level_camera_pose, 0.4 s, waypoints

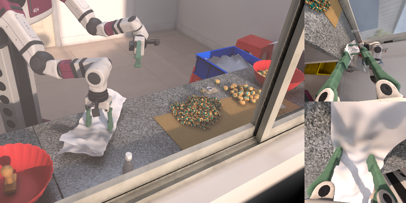R -144 666 819, 1 100 0, -98 0 21, 68. L -21 534 1100, 0 21 -98, 0 -98 -21, 30. Camera 1433, 4 56 83, 100 -8 0
R464666455501600500402500521068 L495633525500521402500402479030

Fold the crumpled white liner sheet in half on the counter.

R463667453500600501402500521068 L495634525500521402500402479030
